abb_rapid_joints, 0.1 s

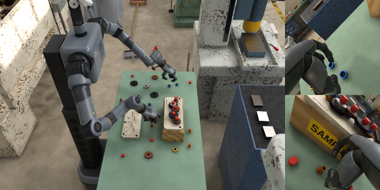R joints 15 50 -71 114 -9 -61 84, 426 -117 62, 0 0 -100, 100 4 0, 14, tips 17 25 107, 26 68 109, 6 44 74, -13 41 66. L joints 10 57 -47 99 22 -35 44, 532 285 59, 0 0 -100, -98 21 0, 18, tips 17 -23 107, 26 -70 109, 6 -44 75, -13 -40 66. Torso joints 858. Base. Camera 528 -1193 1358, -10 71 -70, 99 9 -5
T_ROB_R: MoveAbsJ [15.1,50.1,-71.0,113.7,-8.9,-61.5,84.1], vmax, fine, tool0;
T_ROB_R: g_MoveTo 14.2;
T_ROB_R: Set_thumb [17.4,25.0,107.4];
T_ROB_R: Set_index [25.9,67.6,108.9];
T_ROB_R: Set_middle [5.6,43.9,74.4];
T_ROB_R: Set_ring [-13.1,40.6,66.4];
T_ROB_L: MoveAbsJ [10.4,57.5,-47.2,98.7,22.1,-34.5,43.7], vmax, fine, tool0;
T_ROB_L: g_MoveTo 17.9;
T_ROB_L: Set_thumb [17.2,-22.6,107.4];
T_ROB_L: Set_index [26.1,-70.2,108.9];
T_ROB_L: Set_middle [5.6,-44.0,75.2];
T_ROB_L: Set_ring [-13.1,-40.1,66.5];
Set_torso [857.7];
Set_base [0.0,0.0,0.0];

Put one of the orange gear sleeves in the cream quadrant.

T_ROB_R: MoveAbsJ [16.3,51.7,-72.4,112.2,-8.1,-54.7,80.0], vmax, fine, tool0;
T_ROB_R: Set_thumb [17.3,24.5,107.3];
T_ROB_R: Set_index [25.7,67.8,108.9];
T_ROB_R: Set_middle [5.6,43.1,75.1];
T_ROB_R: Set_ring [-13.1,40.5,66.8];
T_ROB_L: g_MoveTo 18.4;
T_ROB_L: Set_thumb [17.5,-22.0,107.1];
T_ROB_L: Set_index [25.8,-70.3,109.0];
T_ROB_L: Set_middle [5.6,-44.0,75.3];
T_ROB_L: Set_ring [-13.1,-40.2,67.0];
